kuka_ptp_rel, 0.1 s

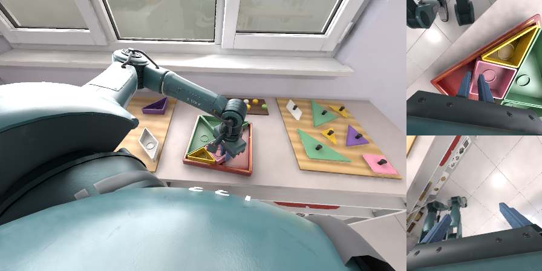R joints 49 91 -19 125 -71 114 -142, 287 -385 310, 0 0 -100, 0 -100 0, 110. L joints 79 49 -101 119 -106 77 55, 372 178 52, 0 0 -100, 29 96 0, 17. Torso joints 342. Base. Head 40 50. Camera 88 49 525, 49 41 -77, 64 -77 0

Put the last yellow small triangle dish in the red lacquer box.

L: PTP_REL {A1 0.69, A2 1.36, A3 0.54, A4 1.39, A5 0.71, A6 0.74, A7 0.46}
